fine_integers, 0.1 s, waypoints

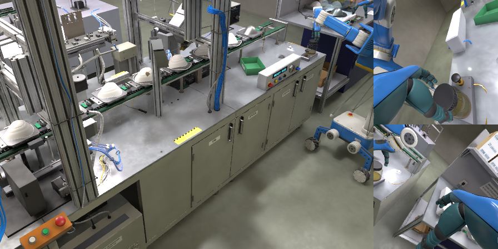R 420 -297 323, 0 0 -100, 100 0 0, 96, tips 15 -12 123, 21 106 124, 4 106 125. L 553 63 160, -1 -1 -100, 80 -60 0, 78, tips 16 0 125, 21 -93 126, 4 -93 125. Base. Camera -1034 2516 1281, 65 -47 -59, -59 -81 0
42021,-29738,32317,-22194,-22209,12,9600,1504,-1194,12310,2120,10564,12425,405,10618,12530,55304,6334,16013,28082,13943,-194,7756,1598,-31,12495,2103,-9277,12551,420,-9298,12539,0,0,0

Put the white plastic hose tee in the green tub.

42099,-29645,32331,-22206,-22216,21,9600,1501,-1190,12311,2123,10560,12426,403,10614,12531,55323,6410,17614,23022,21264,-121,7716,1665,-37,12496,2084,-9254,12550,329,-9421,12530,-6,-44,-2
